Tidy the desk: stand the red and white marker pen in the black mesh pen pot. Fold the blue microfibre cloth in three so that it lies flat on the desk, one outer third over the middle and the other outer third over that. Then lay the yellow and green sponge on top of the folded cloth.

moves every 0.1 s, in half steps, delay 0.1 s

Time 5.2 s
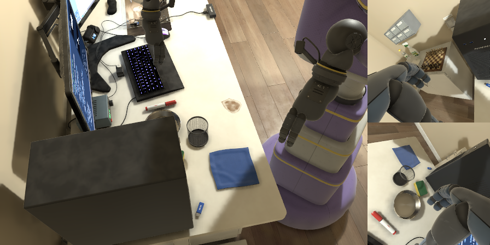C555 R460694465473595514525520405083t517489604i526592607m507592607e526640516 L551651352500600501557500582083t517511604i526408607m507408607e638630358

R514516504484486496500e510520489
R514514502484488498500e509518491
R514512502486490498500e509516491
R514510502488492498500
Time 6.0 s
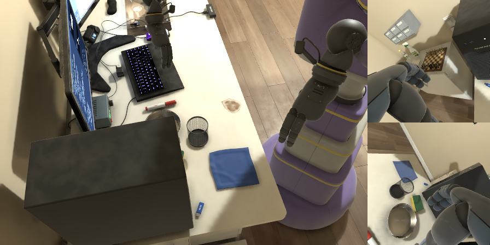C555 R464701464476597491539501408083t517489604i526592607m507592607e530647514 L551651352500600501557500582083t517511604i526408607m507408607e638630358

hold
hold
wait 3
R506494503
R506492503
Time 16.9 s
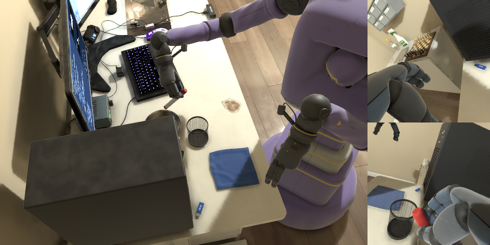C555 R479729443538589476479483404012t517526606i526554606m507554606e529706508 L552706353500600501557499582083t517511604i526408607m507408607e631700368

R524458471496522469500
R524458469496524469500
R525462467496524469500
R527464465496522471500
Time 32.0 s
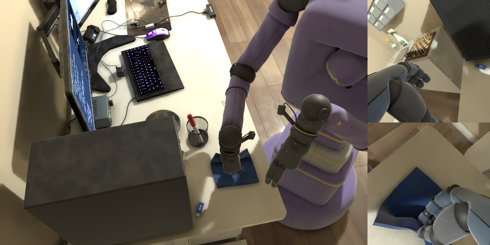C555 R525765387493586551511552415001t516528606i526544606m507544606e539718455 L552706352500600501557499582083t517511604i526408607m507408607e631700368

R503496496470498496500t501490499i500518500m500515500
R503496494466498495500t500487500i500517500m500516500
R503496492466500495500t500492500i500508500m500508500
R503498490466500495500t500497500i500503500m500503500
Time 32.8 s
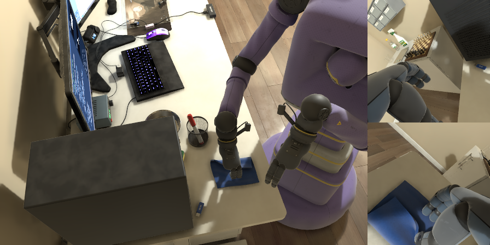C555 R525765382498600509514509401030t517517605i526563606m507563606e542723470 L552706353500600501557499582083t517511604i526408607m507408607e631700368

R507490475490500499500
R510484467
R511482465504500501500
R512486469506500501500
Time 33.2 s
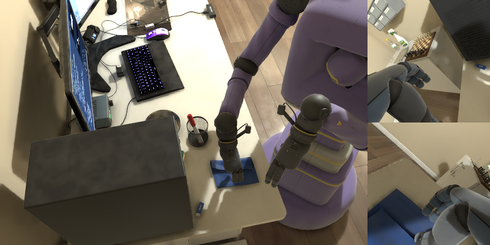C555 R526763376500600500514500401030t517517605i526563606m507563606e544724468 L552706353500600501557499582083t517511604i526408607m507408607e631700368

R509490477504500503500
R506494489
hold
hold
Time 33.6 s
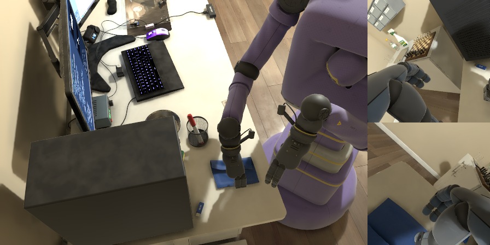C555 R528762371499600503514504401030t517517605i526563606m507563606e544723462 L552706352500600501557499582083t517511604i526408607m507408607e631700368

hold
R502498500
R502502498
R504504497
R504506497
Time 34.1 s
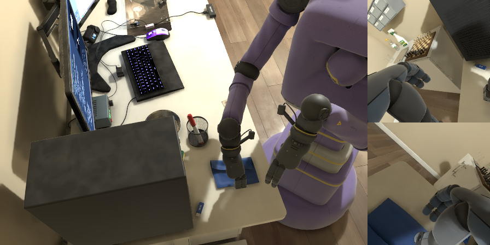C555 R528762371499600503514503401030t517517605i526563606m507563606e544723462 L552706353500600501557499582083t517511604i526408607m507408607e631700368

R504506497500500498500
R503506496
R503506496
R504508497
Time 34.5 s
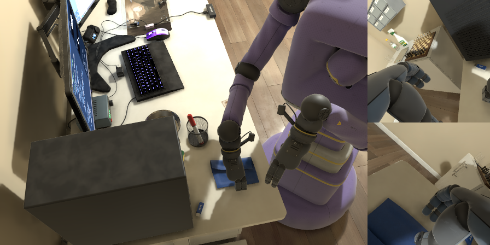C555 R528764370500600503514503401030t517517605i526563606m507563606e544723461 L552706352500600501557499582083t517511604i526408607m507408607e631700368

R504506499
R502506500
R502508500
R502508500
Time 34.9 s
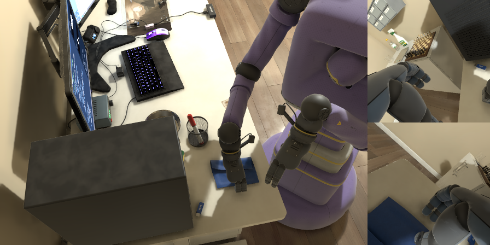C555 R528766370500600503514503401030t517517605i526563606m507563606e545723461 L552706353500600501557499582083t517511604i526408607m507408607e631700368

R502508500
R502508500
R504508501
R502508502
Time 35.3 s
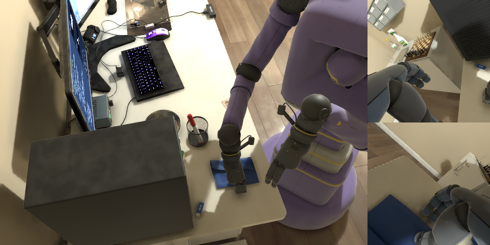C555 R528769370500600503514503401030t517517605i526563606m507563606e545723460 L552706353500600501557499582083t517511604i526408607m507408607e631700368

R502508502
R502496502t500501500
hold
hold
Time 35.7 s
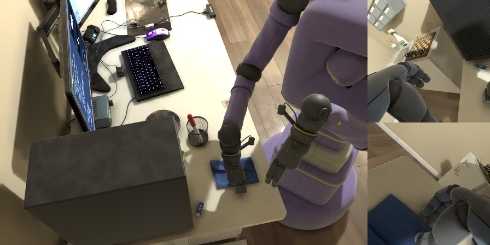C555 R528769370500600504514504401030t516517605i526563606m507563606e545723460 L552706353500600501557499582083t517511604i526408607m507408607e631700368

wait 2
R502498500
hold
R502500500
R502502500
hold
Rt501501500
R502502502
hold
Rt500505500i500496500m500496500
R501502504
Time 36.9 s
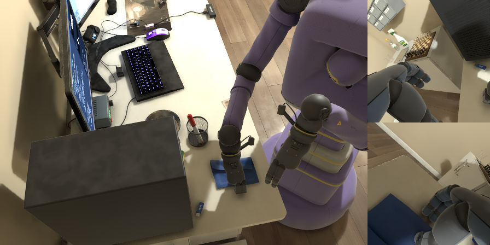C555 R528769369500600503514503401030t517517605i526563606m507563606e545723460 L552706353500600501557499582083t517511604i526408607m507408607e631700368

R501502506i500496500m500496500
R501502508t500505500i500496500m500496500
R501502508i500496500m500496500
R501502508t500504500i500496500m500496500
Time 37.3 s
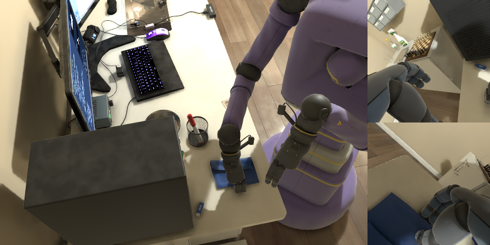C555 R528769370500600504514504401022t517521606i526558606m507558606e545723461 L552706353500600501557499582083t517511604i526408607m507408607e631700368

R503502508t500504500i500496500m500496500
R503504508i500496500m500496500
R501504508t500504500i500496500m500496500
R501504510t500504500i500496500m500496500
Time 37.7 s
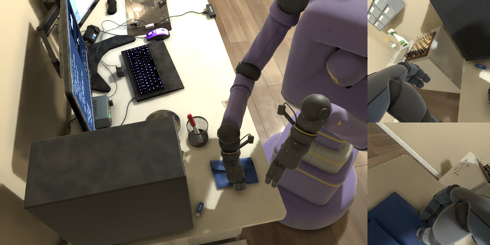C555 R528769371500600503514503401012t517526605i526553606m507553606e545723462 L552706353500600501557499582083t517511604i526408607m507408607e631700368

Ri500496500m500496500
R503504506t499503500i500495500m500495500
Rt499503500i500495500m500495500
Rt500504500i500495500m500495500
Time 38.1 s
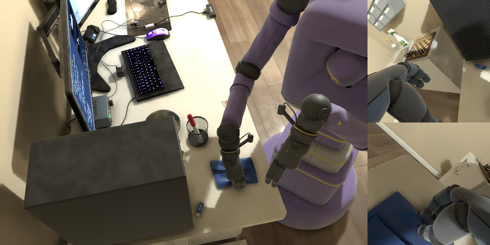C555 R528769372500600503514503401004t517530605i526549606m507549606e545723463 L552706353500600501557499582083t517511604i526408607m507408607e631700368

Rt500504500i500495500m500495500
Rt499500500i500494500m500494500
Rt500502499i500497499m500497499
R502498502498500500500t501509498i500493497m500495498
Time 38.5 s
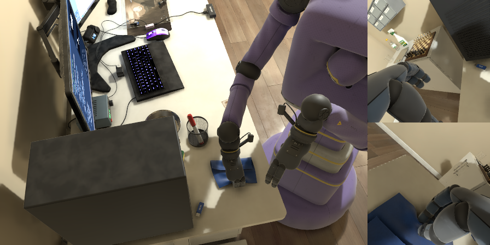C555 R528769372500600503514503401000t517529606i526545608m507545608e545723463 L552706352500600501557499582083t517511604i526408607m507408607e631700368

R501498506494500499500t501516495i500491494m500494496
R501496510488500500500t502519494i500488494m500493497
R500488512478500501500
R500480514468498500500m500493497
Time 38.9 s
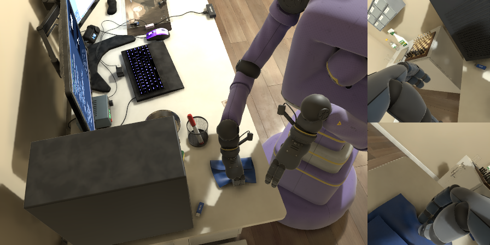C555 R528768373500600496514497401000t516530606i526545607m507545607e545724466 L552706352500600501557499582083t517511604i526408607m507408607e631700368

R500476516462498499500m500493496
R500476518462498499500
R501480520462498499500
R499482522460498499500
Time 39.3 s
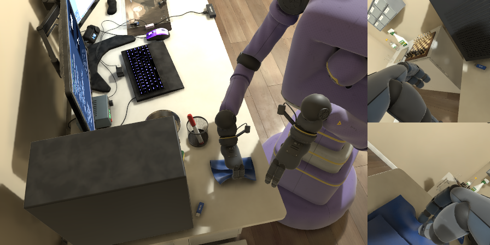C555 R528764376501595470516470406000t516531606i526545608m507545608e548726477 L552706353500600501557499582083t517511604i526408607m507408607e631700368

R501484524462498499500m500492496
R499486526466498499500
R499490526472500500500i500488493
R498496528480500501500
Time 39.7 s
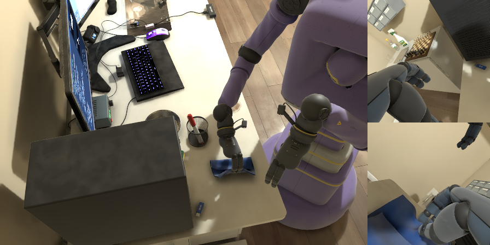C555 R527761381502584446516446417000t517531606i526545608m507545608e550726488 L552706353500600501557499582083t517511604i526408607m507408607e631700368

R500500530488498500500t502517494
R498502532494498499500
R498506530496500499500
R499508526
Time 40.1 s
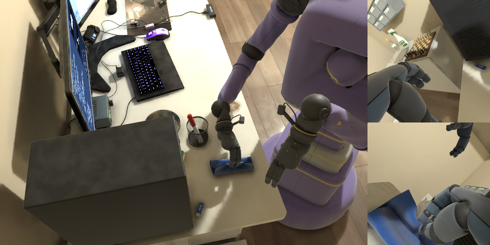C555 R526762387502579439517440422000t517531606i526545608m507545608e554726493 L552706353500600501557499582083t517511604i526408607m507408607e631700368

R502508518
R502506512
hold
hold
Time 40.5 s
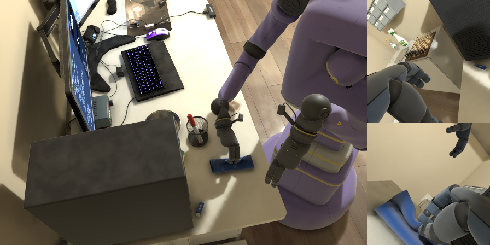C555 R526764391502579439516439422000t517531606i526545608m507545608e556727495 L552706353500600501557499582083t517511604i526408607m507408607e631700368

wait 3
R502496500506500501500t501511496i500494496m500498498
R502496500512500502500t500488502i500516502m500519502
R502494500520500501500t500464500i500538501m500536501
R502494500528502500500t500458498i500542499m500540500
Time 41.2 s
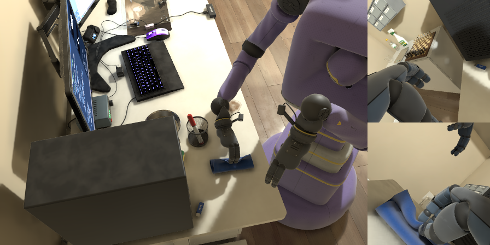C555 R526764391502582442517443420001t517532606i526548608m507548608e554726496 L552706353500600501557499582083t517511604i526408607m507408607e631700368

R502494502534502501500t500466497i500533497
R501494506536502501500m500517497
R501492510536502501500
R500490512534502501500
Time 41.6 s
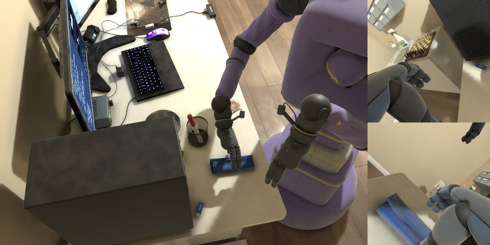C555 R526763392501593463516463408082t517491605i526588608m507588608e545722497 L551706353500600501557499582083t517511604i526408607m507408607e631700368

R496482512532502500500
R490470511530502502500
R477454507522504501500
R459442503514506500500
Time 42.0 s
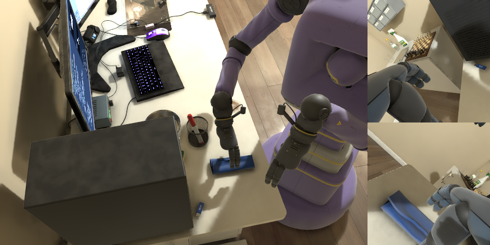C555 R524760395500599486515486402083t517489604i526592607m507592607e540720493 L552706353500600501557499582083t517511604i526408607m507408607e631700368

R442434496508508499500
R430428493506510499500
R426432494504512501500
R422440498502512500500
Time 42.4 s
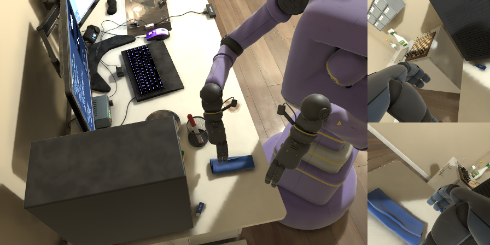C555 R512747394500600494509494401083t517489604i526592607m507592607e531715489 L552706353500600501557499582083t517511604i526408607m507408607e631700368

R415456503502514500500
R410472508502514500500
R412494512504514499500
R416510511504514501500
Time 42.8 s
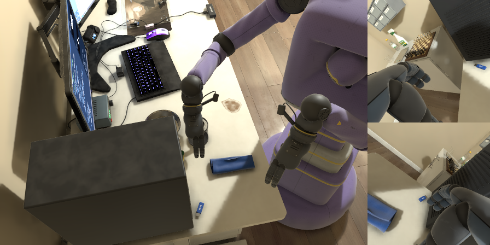C555 R493737395500600496498496400083t517489604i526592607m507592607e523708484 L552706353500600501557499582083t517511604i526408607m507408607e631700368

R427530502502514500500
R438546496502512500500
R448554493502510500500
R453550492502508502500
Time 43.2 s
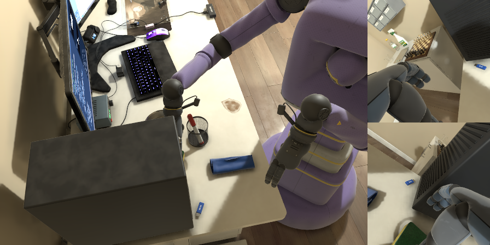C555 R476744396501600499488499401083t517489604i526592607m507592607e520706478 L552706353500600501557499582083t517511604i526408607m507408607e631700368

R467538493502506502500
R480524497
R492510499500502500500
hold
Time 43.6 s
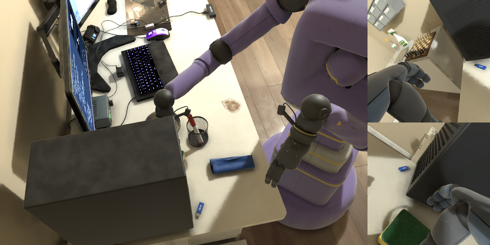C555 R468753395500600500484500401083t517489604i526592607m507592607e520705471 L551706352500600501557499582083t517511604i526408607m507408607e631700368

hold
hold
L500498518508500501500e496496497
L497498536516500502500e494492497
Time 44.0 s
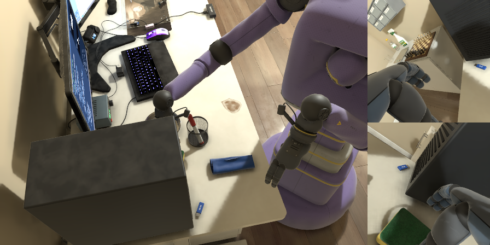C555 R467754395500600500483500401083t517489604i526592607m507592607e520705470 L551706353500600501557499582083t517511604i526408607m507408607e631700368

L496496544518500502500e494490497
L498496542516500502500e496492497
L501498526510500501500e498496498
hold
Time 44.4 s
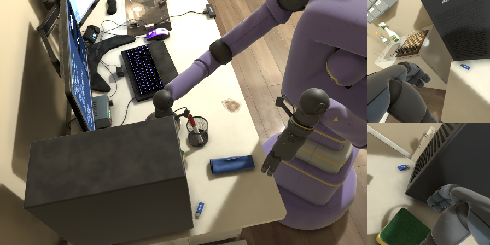C555 R467754395500600500483500401083t517489604i526592607m507592607e520705470 L550706362499599513557490581083t517511604i526408607m507408607e630699367

hold
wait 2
L504496501
L506494501
hold
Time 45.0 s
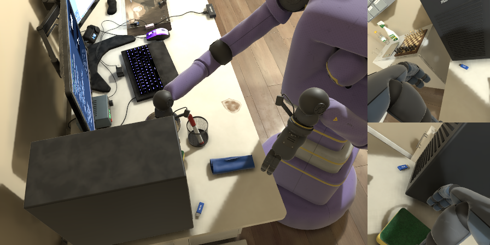C555 R467754395500600500483500401083t517489604i526592607m507592607e520705470 L550706362499599514557489581083t517511604i526408607m507408607e630699367

hold
hold
R502502500
R502510500
R504520501
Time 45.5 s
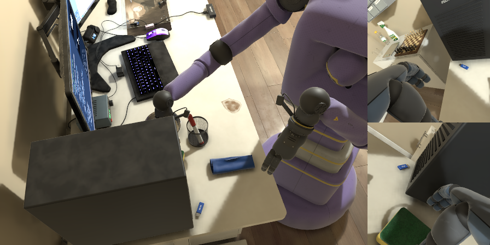C555 R467755395500600500483500401083t517489604i526592607m507592607e520705470 L551706362498599514557489581083t517511604i526408607m507408607e630699367

R506528503500502502500
R504532503
R504530503
R502528500
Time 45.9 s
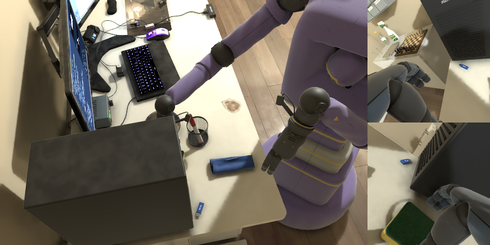C555 R467761395500600500482500402083t517489604i526592607m507592607e521707469 L551706362499599514557489581083t517511604i526408607m507408607e630699367

R504526501
R504518501
R504510501
R502504500
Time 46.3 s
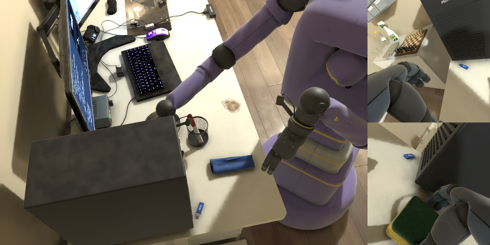C555 R468767395500600500483500402083t517489604i526592607m507592607e522708467 L551706362499599514557489581083t517511604i526408607m507408607e630699367

hold
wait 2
Rt500517502i500488500m500488500
hold
Rt500515501i500489500m500489500
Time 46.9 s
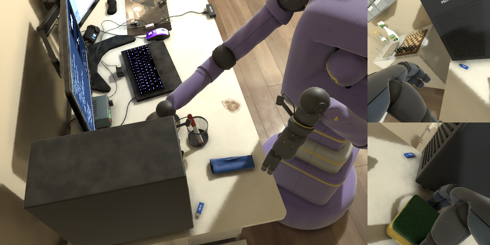C555 R467768395499600500483500402083t517491605i526590607m507590607e522708466 L551706362499599514557489581083t517511604i526408607m507408607e630699367

Rt500510500i500489500m500489500
Rt500503500i500490500m500490500
Ri500500499m500501500
Rt501519498i500491499m500496499
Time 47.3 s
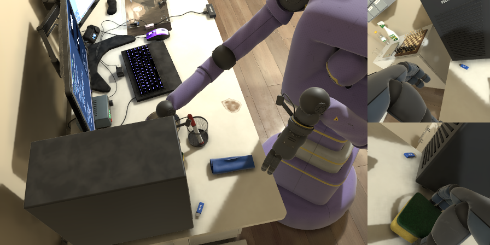C555 R467768395499600500483500402057t517505606i526577607m507577607e522708466 L551706362499599514557489581083t517511604i526408607m507408607e630699367

Rt502535494i500481497m500491499
Rt504544487i500471493m500484498
Rt503537487i500472493m500484498
Rt502526490m500487497
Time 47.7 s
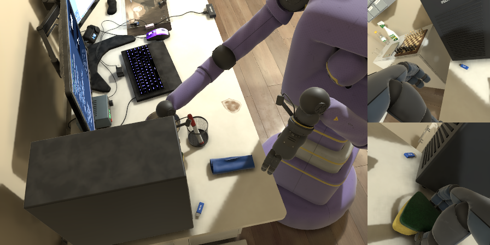C555 R467768395499600500483500402032t518523604i526570606m507570606e522708466 L551706362499599514557489581083t517511604i526408607m507408607e630699367

Rt501514496i500484496m500491499
Rt500507499i500489498m500494500
Rt500503500i500493499m500497500
Rt500503500i500495499
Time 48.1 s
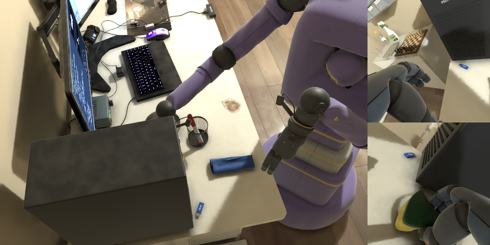C555 R467768395499600500483500402021t518528604i526564606m507564606e522708466 L551706362499599514557489581083t517511604i526408607m507408607e630699367

Rt500503500i500495500m500498500
Rt500504500i500496500
R504494501t500504499i500497500m500498500
Rt500505499
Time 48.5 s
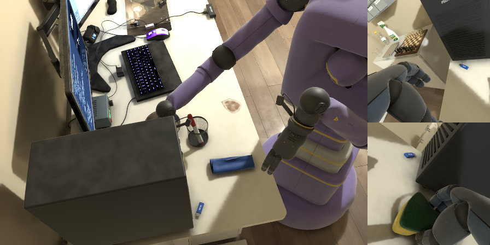C555 R467768395499600500483500402031t517520606i526566607m507566607e522708466 L551706362499599514557489581083t517511604i526408607m507408607e630699367

hold
Rt501506499i500496499
Rm500497499
R502494500i500497499
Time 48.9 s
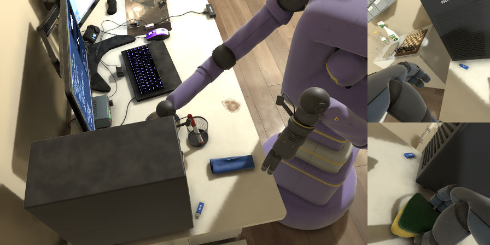C555 R468767395499600500483500402035t516516606i526567607m507567607e522708466 L551706362499599514557489581083t517511604i526408607m507408607e630699367

R502484500t500507499
R504470503
R508452503
R512434504500498500500
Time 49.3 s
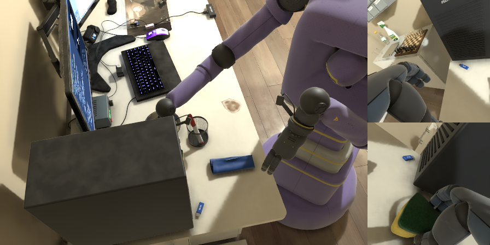C555 R468764395499600500483500402037t517516606i526568607m507568607e522707467 L550706362499599514557489581083t517511604i526408607m507408607e630699367

R524422505500494500500
R539420507502490500500
R556426507502486500500
R568438505500482500500
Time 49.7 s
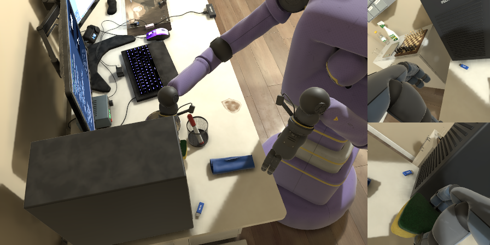C555 R474748396499600500488500401037t516516606i526568607m507568607e520706475 L551706362499599514557489581083t517511604i526408607m507408607e630699367

R577464500500480498500
R579488495500482498500
R578506490500486498500e522522505
R572516489500490500500
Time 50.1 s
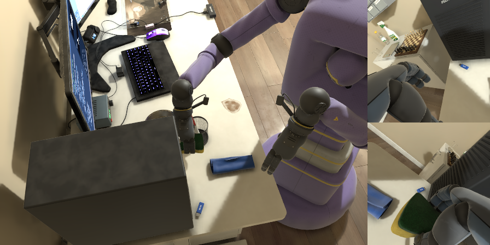C555 R490742395499600500501500400037t516516606i526568607m507568607e522707481 L551706362499599514557489581083t517511604i526408607m507408607e630699367

R566520491500492500500
R564520490
R564520490500496500500
R564522488500494500500
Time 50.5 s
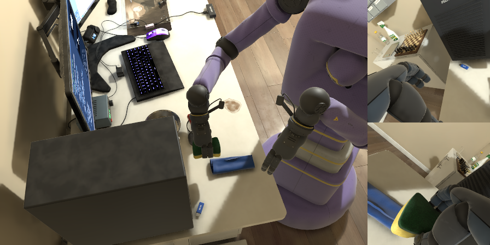C555 R504747393500600501506501400037t516516606i526568607m507568607e527712483 L551706362499599514557489581083t517511604i526408607m507408607e630699367

R562522488
R562522490500496500500
R562520490500496500500
R556518491500496500500
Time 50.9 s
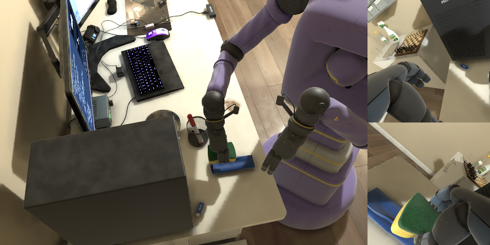C555 R517753390500600501510501400037t516516606i526568607m507568607e532716483 L551706362499599514557489581083t517511604i526408607m507408607e630699367

R543512494
R529506496500498500500
R516502498
hold
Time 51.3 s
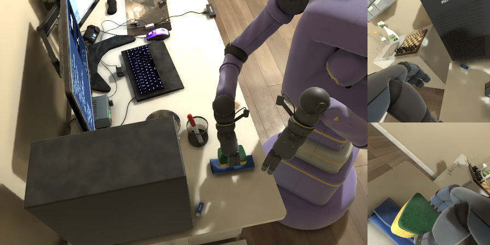C555 R525755389500600501512501401037t516516606i526568607m507568607e535719483 L551706362499599514557489581083t517511604i526408607m507408607e630699367

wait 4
R500498500
hold
hold
hold
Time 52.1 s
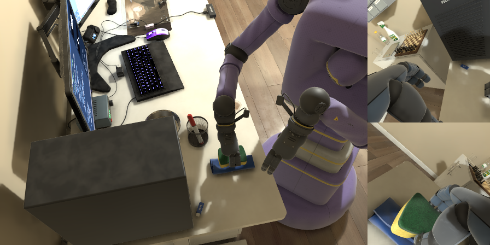C555 R525756389500600501512501401037t516516606i526568607m507568607e536719482 L551706362498599514557489581083t517511604i526408607m507408607e630699367

R502502500
R504508503
R504518503498498500500
R504522503
R504522501
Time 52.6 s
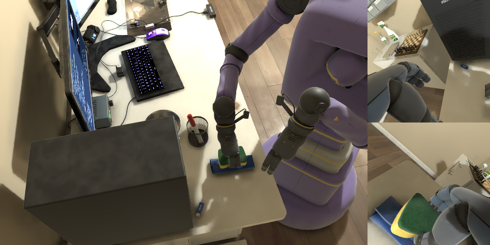C555 R525758389500600500512500401037t516516606i526568607m507568607e536720483 L551706362498599514557489581083t517511604i526408607m507408607e630699367

R504520501
R502512500
R502506500
R502502500
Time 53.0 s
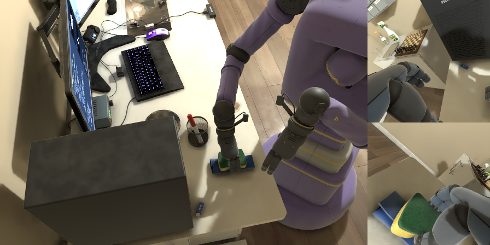C555 R525763389500600500512500401037t516516606i526568607m507568607e537720483 L551706362499599514557489581083t517511604i526408607m507408607e630699367

hold
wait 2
Rt500504500i500498500m500498500
Rt500493501i500507501m500508501
Rt500480500i500518500m500518500
